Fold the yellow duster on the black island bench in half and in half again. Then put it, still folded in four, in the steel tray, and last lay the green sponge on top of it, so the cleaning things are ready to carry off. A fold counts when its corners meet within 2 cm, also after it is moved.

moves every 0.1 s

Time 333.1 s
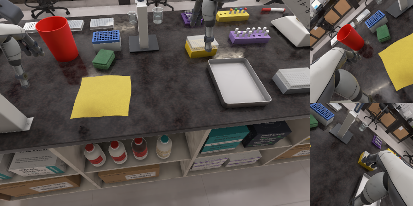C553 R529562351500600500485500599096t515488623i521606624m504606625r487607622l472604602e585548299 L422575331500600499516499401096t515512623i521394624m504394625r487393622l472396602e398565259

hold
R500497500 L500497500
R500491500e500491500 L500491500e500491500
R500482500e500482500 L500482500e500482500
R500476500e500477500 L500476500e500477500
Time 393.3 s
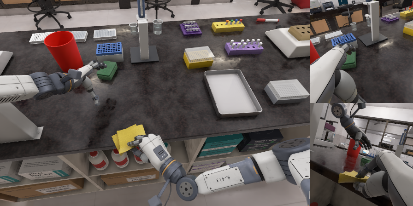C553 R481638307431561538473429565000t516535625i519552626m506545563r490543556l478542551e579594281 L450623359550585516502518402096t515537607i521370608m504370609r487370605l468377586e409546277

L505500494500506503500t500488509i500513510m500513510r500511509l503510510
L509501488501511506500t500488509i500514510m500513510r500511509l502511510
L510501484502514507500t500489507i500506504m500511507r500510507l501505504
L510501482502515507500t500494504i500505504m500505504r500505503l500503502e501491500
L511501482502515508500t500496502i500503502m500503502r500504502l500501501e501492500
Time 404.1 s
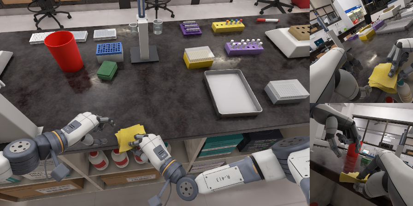C553 R481638307431561538473429565000t515533625i517552626m506544570r490541562l478540556e579593282 L463626311542587526458544421025t515482624i515426625m506456574r490460566l479462559e391566237

L503500494503495496500i500497500
L503501493504495495500t500502500
L502501492504495495500
L502501492503494495500
L503500493504494494500
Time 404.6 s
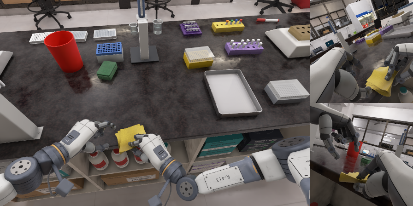C553 R481638307431561538473429565000t515533625i517552626m506544570r490541562l478540556e579593282 L465626308546581536470552420029t515484624i515423625m506456574r490460566l479461560e394576224

L503501491505493493500
L503501488506492492500
L503502488506490492500
L503504487507489491500
L505508488507490491500e569533452
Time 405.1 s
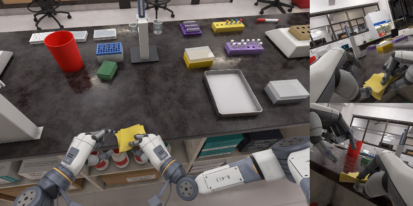C553 R481638307431561538473429565000t515533625i517552626m506544570r490541562l478540556e579593282 L467627302550568553491565424029t515484624i515423625m506456574r490460566l479461560e414593201

L507513489505491493500e567525465
L509517493503494496500e553517481
L511521498501498498500e536513496
L510522503
L508519505
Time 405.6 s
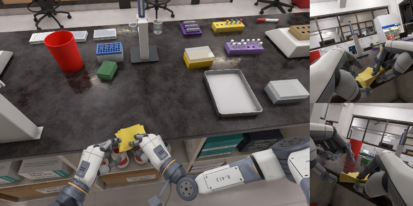C553 R481638307431561538473429565000t515533625i517552626m506544570r490541562l478540556e579593282 L472636300550563559500568427029t515484624i515423625m506456574r490460566l479461560e440603193

L506515507
L504512509
L502508508
hold
hold
hold
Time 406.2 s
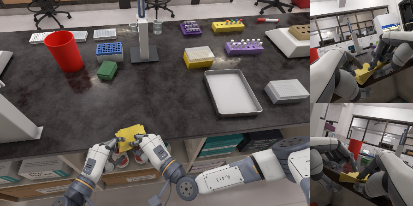C553 R481638307431561538473429565000t515533625i517552626m506544570r490541562l478540556e579593282 L473641304550563559500568427029t515484624i515423625m506456574r490460566l479461560e443606197

Lt500494500i500505500
hold
L499501500i500505500
Lt500495500i499504500
Lt500496500i499504500
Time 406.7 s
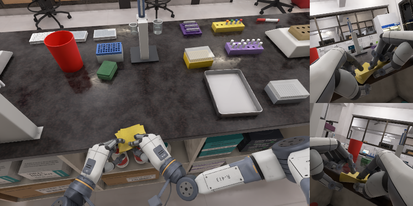C553 R481638307431561538473429565000t515533625i517552626m506544570r490541562l478540556e579593282 L473641304550563559500568427019t515477624i515429625m506456574r490460566l479461560e443606197

Lt500496500i500505500
Lt500496500i500505500
Lt500495500i500505500
Lt500495500i500505500
Lt500495500i500505500
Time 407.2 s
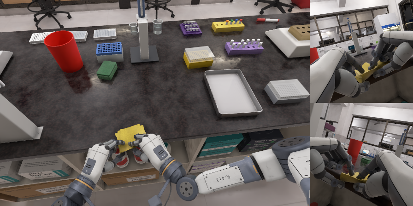C553 R481638307431561538473429565000t515533625i517552626m506544570r490541562l478540556e579593282 L473641304550563559500568427010t515471625i515435626m506456574r490460566l479461560e443606197

Lt500495500i501506500
Lt500495500i501506500
Lt500495500i501506500
Lt500495500i500506500
Lt500494500i500507500
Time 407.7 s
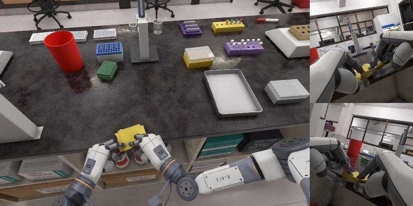C553 R481638307431561538473429565000t515533625i517552626m506544570r490541562l478540556e579593282 L473641304550563559500568427002t515466625i516442627m506456574r490460566l479461560e443606197

Lt500493499i501508499
Lt501491499i501505499
Lt501492498i502509498
Lt501486496i502515496m500500498r500500498l500500498
Lt502480493i503520493m500500497r500500497l501500497
Lt502479493i503521492m500500497r500500497
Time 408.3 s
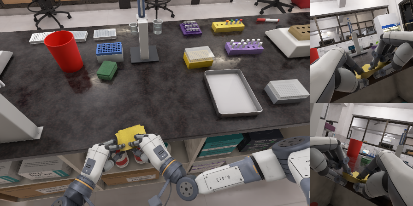C553 R481638307431561538473429565000t515533625i517551625m506544570r490541562l478540556e579593282 L473641304550563559500568427000t514465626i516445626m506456573r490460565l479461558e443606197

Lm500500497r500500497l501499497
Lm500500497r500500497
Rt501510498i501496499 Lm500500497r500500497l500500498
Rt501511498 Lm500500497r500500497l500500498
Lm500500497l500500498
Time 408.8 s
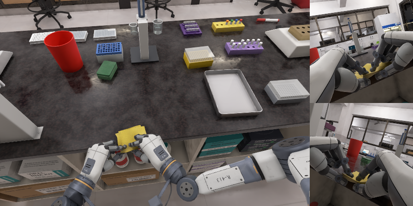C553 R481638307431561538473429565001t515531626i517550625m506544570r490541562l478540556e579593282 L473641304550563559500568427000t518466626i523448626m506456568r490460560l479460554e443606197

Lm500500497r500499497l500499498
L501501500m500500497l500499498
Lm500500497
Lm500499498r500499499l500499499
Ll500499499
L501501499
Lr499499499
hold
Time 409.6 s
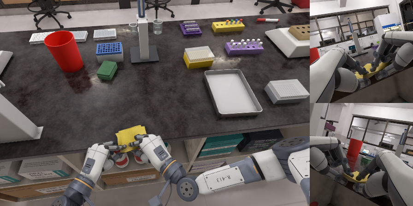C553 R481638307431561538473429565001t515532626i517551625m506544570r490541562l478540556e579593282 L473641304550563559501568427000t518466626i523448626m506455563r490458556l478458551e443606197

Lr500499499
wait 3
R500487504t501514496i501491497 L501489502
R501474507t502519495i502487495m500500499r500500499l501501498 L502476505
R502467509t502522493i503484493m500500497r500500497 L504469506
R505465509l501501498e513482506 L507467506
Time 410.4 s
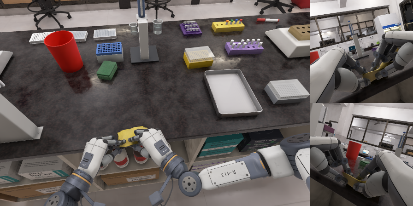C553 R482630309431562538473429565000t515532626i517550625m506544568r490541561l479540555e582589283 L473633306550563559500568427000t518466626i523448626m506455563r490457556l478458551e434604198

R509465508m500500497r500501497l500500498e516479505 L512466505
R513466507m500500497r500501497l500500498e518479501 L516467504
R515471505m500500497l500500498e519481497 L517473502
R514476504m500501498r500501498l500501498e516483496 L516478501
R508486503m500501498e509489498 L511488500
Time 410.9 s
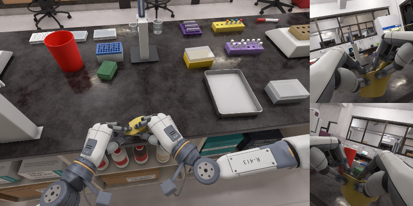C553 R488615311431562538473429565000t515533626i517550625m506544564r490542557l478541552e592579283 L479618309550563559501568427000t518466626i523448626m506455563r490457556l478458551e416599209

R503494502
hold
hold
hold
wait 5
Lt498488495i495509496m500501503r500501502l500501501
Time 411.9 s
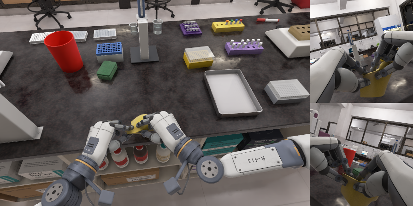C553 R489613311431562538473429565000t515533626i517550625m506545563r490543556l478542551e593578283 L481616309550563559501568427000t518466626i523448626m506455563r490457556l478458551e416599210

Lt497504498i493492500m500502507r500501504l501501503
Lt498514498i494480499m500501507r500502508l501502507
Lt499515499i496479498m500500506l501501505
Lt500514499
L499499500t500505500i499494500m500500502r500500502l500500502
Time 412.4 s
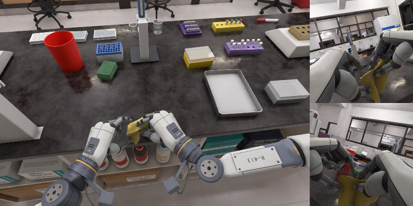C553 R489613312431561538473429565000t515534625i517550625m506545563r490543556l478542551e593578283 L481616309550563559500568427026t515482624i515425625m506456572r490460564l479460557e416599210

Lm500500502r500500502
Lt500498500m500500502l500500502
Li500501500
L499500500t500499500l500501501
L498500499
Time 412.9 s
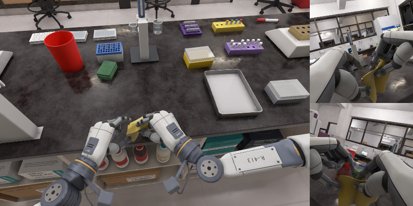C553 R489613312431561538473429565000t515534625i517550625m506545563r490543556l478542551e593578283 L481616308550563559500568427025t515481624i515425625m506457574r490460566l479461560e415599209

L495499499
L489498499
L486497499
Re502507491 L491498499
Re504513483
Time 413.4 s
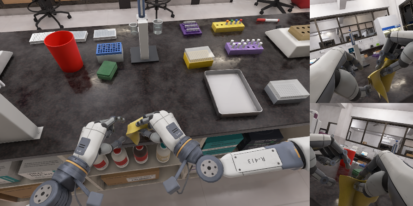C553 R489613312431561538473429565000t515534625i517550625m506545563r490543556l478542551e593579282 L476615308550563559500568427025t515481624i515425625m506457574r490460566l478461560e414596207

Re505515480
R500501500e503514481
Re502514481
Re501513481
Re500513481
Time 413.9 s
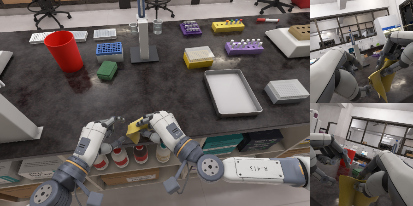C553 R489613312431561539473429565000t515534625i517550625m506545562r490543556l478542551e595586271 L476615308550563559500568427025t515481624i515425625m506457574r490460566l478461560e414596207

Re499513480
Re498513480
R500500499e497513479
Re496513479
Re495513479
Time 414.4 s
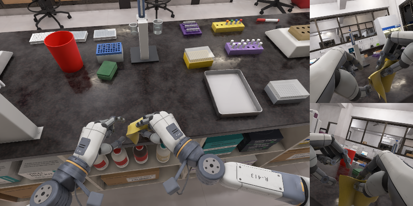C553 R489613312431561539473429565000t515534625i517550625m506545562r490543556l478542551e594593260 L476615308550563559500568427025t515481624i515425625m506457574r490460566l478461560e414596207

Re494513479
Re493512479
R504499500e495508480 L496498501t500509500i500492500
R516499501 L483494503t500521500i500480500
R529498503 L473491507t500524500i500479500
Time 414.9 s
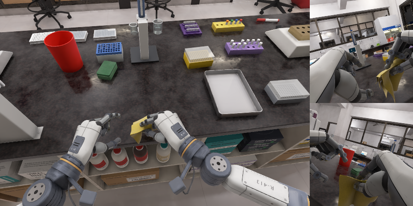C553 R494613312431561539474429565000t515534625i517550625m506545562r490543556l478542551e594597249 L471613309550563559500568427045t515494625i515411626m506457574r490460566l478461560e412595207

R535497503500500501500 L473490510499498499500i500484500
R535497503 L477490513499497498500
R534498503 L480490514498495497500
R535498504e481510453 L485491515497493496500
R536500504e477511459 L489492515496491495500e490493516
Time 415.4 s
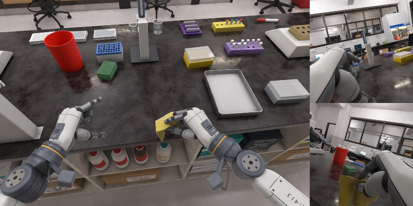C553 R513612314431561539474429565000t515534625i517550625m506545562r490543556l478542551e595595230 L460608316548563561510565425063t515506624i515400626m506457574r490460566l478461560e405589211

R538500503e483505471 L490492517496489494500e491495519
R544498504500500500500e490500480 L490490523495487493500e494499524
R550497504499501500500e496496486 L489489528494485493500
R552497504497503499500e505490491 L489488529493484493500
R553498504494505498500e513484494 L489488529493484492500
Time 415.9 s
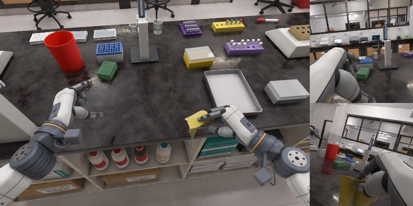C553 R539611316433563539475431568000t514534625i517550625m506545562r490543556l478542551e591594219 L454603330540564566538554425063t515506624i515400626m506457574r490460566l478461560e402589224

R552499504490507498500e519478496 L489488529493485492500
R551500504488509498500e521474497 L489488529494485492500
R551500504487510497500e520473498 L489488529494484492500
R552501503487510497500e519472500 L489487529493484492500
R552501503487509497500e517474502 L489487530493484492500
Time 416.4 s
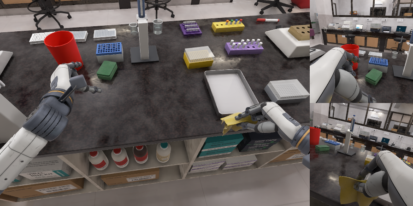C553 R567612318442574533485450585000t514533625i517550625m506545562r490543556l478542551e601581217 L447596346530566568566537435063t515506624i515400626m506457574r490460566l478461560e409595242

R548501503488509497500e512481503 L489488530493485492500
R540501503490508498500e507489503 L489488530494485492500
R529501501493506498500 L488487529494484492500
R514500501 L489488526494485493500
L492491521495489494500
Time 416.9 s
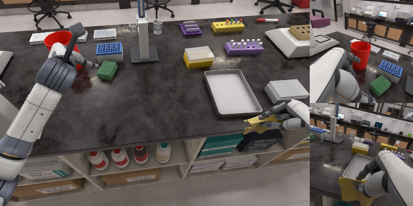C553 R583612320448580529492462592000t514533625i517550625m506545562r490543556l478542551e605574219 L441590361522571568586519452063t515506624i515400626m506457574r490460566l478461560e421595263

R499500500500500500500 L496495511498494497500
hold
L500500500
R500500500
hold
hold
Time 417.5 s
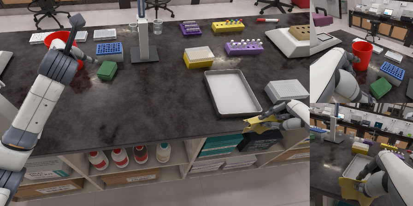C553 R583612319448580529492462592000t514533625i517550625m506545562r490543556l478542551e605574219 L440590362520571568588517455063t515506624i515400626m506457574r490460566l478461560e423594267

hold
R500511510498500500500
R499521521497500500500
R498522530495500500500
R498517534493500499500
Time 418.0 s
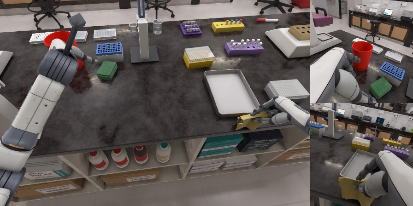C553 R582620329447582524492468594000t514533626i517550625m506545562r490543556l478542551e608575228 L440590362520571568588518455063t515506624i515400626m506457574r490460566l478461560e423594266

R498513536492500499500
R498511537492500499500
R500509532493501499500e502494539
R501508527494501499500
R500509524494501499500
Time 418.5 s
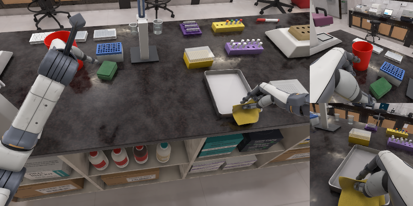C553 R581626346448585512492481598000t514533626i517550625m506545562r490543556l478542551e611571251 L440590362520571568588518455063t515506624i515400626m506457574r490460566l478461560e423594267

R500509524493501499500
R499510526493501499500
R498510528496500500500
R498510528499500500500
R498510528
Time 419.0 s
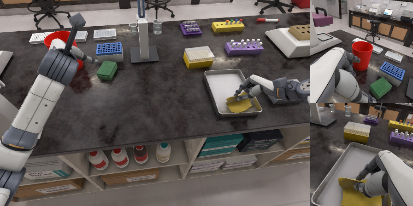C553 R580631360449586505492489599000t514533626i517550625m506545562r490543556l478542551e603578267 L440590362520571568588518455063t515506624i515400626m506457574r490460566l478461560e423594266

R498510527
R498509526
R499509524
R499506516
hold
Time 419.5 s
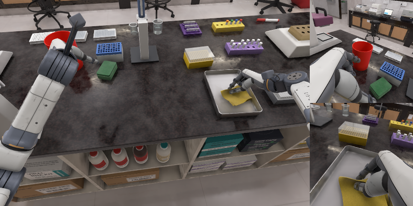C553 R579635371449586505492489599000t514534625i517550625m506545562r490543556l478542551e591581282 L440590362520571568588518455063t515506624i515400626m506457574r490460566l478461560e423594266

hold
R500501500
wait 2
R500500501
R500500502t502516495i502489496m500500502r500500501l500500501
R499500503t502504498i500503500m500499506r500499502
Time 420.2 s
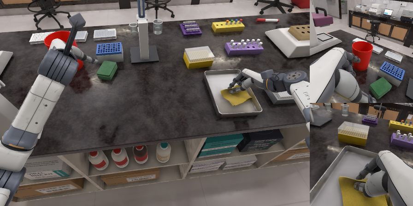C553 R579635371449586506492489599000t514534625i517550625m506545563r490543556l478542551e590581283 L440590362520571568588518455063t515506624i515400626m506457574r490460566l478461560e423594267

R499499504t501494499i498514500m500499510r500498505l501498504
R500498506t501492499i498516499r500498508l501498507
R500497508t500490500i498515499m500500506
R500497510t500496500i499506500m500500502r500499504
R500494511m500500501r500500502
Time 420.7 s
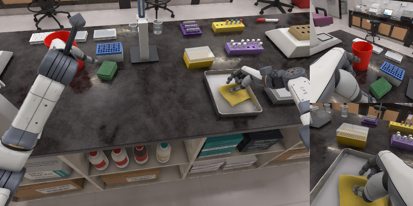C553 R578634374449586506492489599015t515526624i515568625m506544574r490540565l479539558e587579288 L440590362520571568588518455063t515506624i515400626m506457574r490460566l478461560e423594267

R501490511l500500501
R504486510
R507480508
R510476504
R513474499
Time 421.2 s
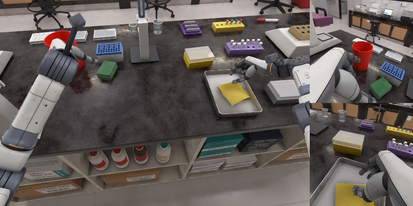C553 R581625380450586506492489599015t515526624i515568625m506544574r490540566l479540560e584572294 L440590362520571568588518455063t515506624i515400626m506457574r490460566l478461560e423594266

R514475494
R509485494
R503495498
R500500500
hold
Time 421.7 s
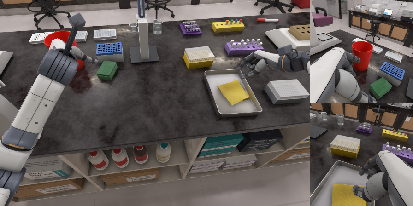C553 R585619378450586506492489599015t515526624i515568625m506544574r490540566l479540560e589571291 L440590362521571568588517455063t515506624i515400626m506457574r490460566l478461560e423594266

hold
hold
R500499500 L500501500
Re501504500 L500504500e499503500
Re503508498 L500508500e499508500
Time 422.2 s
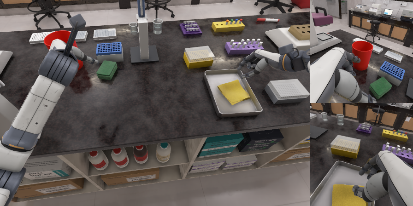C553 R585617378449586506492489599015t515526624i515568625m506544574r490540566l479540560e589571291 L440590362521571568588518455063t515506624i515400626m506457574r490460566l478461560e423593266

Re504509498 L499511500e500511500
Re505510497 L499513500e500513501
Re506511497 L500515500e500515501
Re506512497 L500517500e500517501
Re505512498 L500518500e500518500
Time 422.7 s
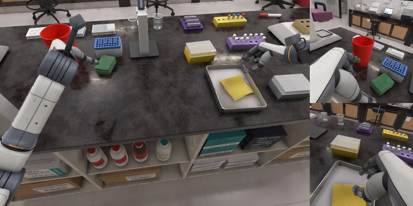C553 R585610378450586506492489599015t515526624i515568625m506544574r490540566l479540560e592570289 L440590362520571568588518455063t515506624i515400626m506457574r490460566l478461560e423594266

Re505512498 L500520500e500519500
Re505513499 L500521500e500520500
Re504513499 L500521500e500520500
Re503512500 L500521500e499520499
Re503512500 L500521500e500520500
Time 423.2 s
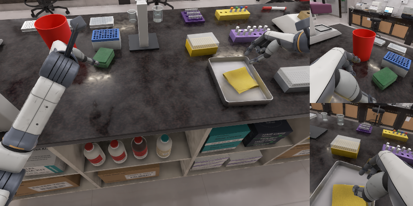C553 R585600378450586506492489599015t515526624i515568625m506544574r490540566l479540560e594566288 L440591362521571568588518455063t515506624i515400626m506457574r490460566l478461560e423594266

R500500501e502512501 L500519500e500520501
Re502512502 L500517500e500520502
R500500500e501512501 L500514500e500518502
Re501509501 L500512500e500514501
Re500506501 L500509500e500510501
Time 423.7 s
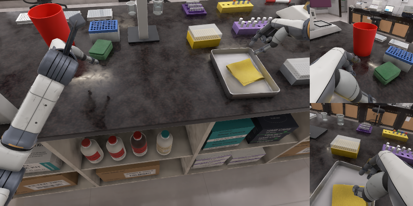C553 R585589378450586506492489599015t515526624i515568625m506544574r490540566l479540560e595562288 L440590362521571568588517455063t515506624i515400626m506457574r490460566l478461560e423593266

L500507500e500507500
R500501500 L500504500e500504500
R500501500
hold
hold
R496507503502497495500 L501503505500498499500
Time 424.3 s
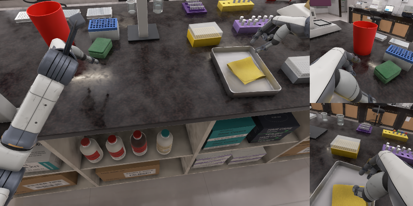C553 R585588378450586506492489599015t515526624i515568625m506544574r490540566l479540560e595561288 L440589362521571568588518455063t515506624i515400626m506457574r490460566l478461560e423593267

R493513506505494489500 L501504511500497499500
R491517508507493486500 L502504514499496499500
R491516508507493485500 L502504513499496500500
R492515507506494487500 L503505514500496500500
R494513505505495490500 L502505516500496499500
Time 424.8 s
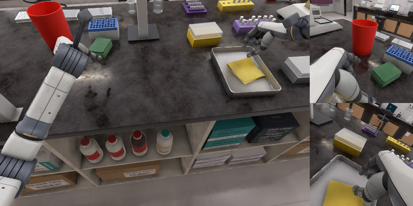C553 R581595381468594511478482596015t515526624i515568625m506544574r490540566l479540560e594564289 L441591368517571568590516460063t515506624i515400626m506457574r490460566l478461560e428592272

R497512503503497494500 L502505517500495499500
R498511503 L502505517500495499500
R499510503 L503505516500495499500
R499510502 L502505515500495499500
R500510501 L502504514500496500500
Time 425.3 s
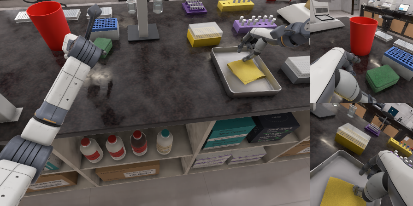C553 R580601383475596513473480594015t515526624i515568625m506544574r490540566l479540560e593567289 L441594377512571569594514469063t515506624i515400626m506457574r490460566l478461560e436589278

R500510502 L501504512499497500500
R500510502 L501504512499497500500
R499509502t500499500 L502503511500497499500
R500506501 L501502506
R500503500 L500501502500499500500
